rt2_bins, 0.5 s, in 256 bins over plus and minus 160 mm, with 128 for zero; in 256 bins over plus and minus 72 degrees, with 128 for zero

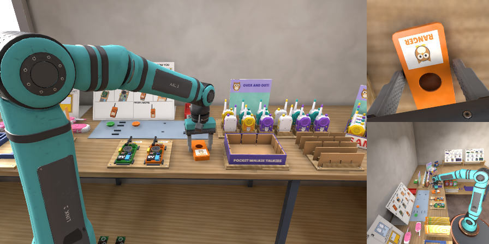R 574 182 17, 0 0 -100, -91 42 0, 68. Base. Camera 97 -479 523, 47 77 -43, 85 -53 -2

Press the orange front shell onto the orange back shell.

0 128 128 128 128 128 128 143 128 128 128
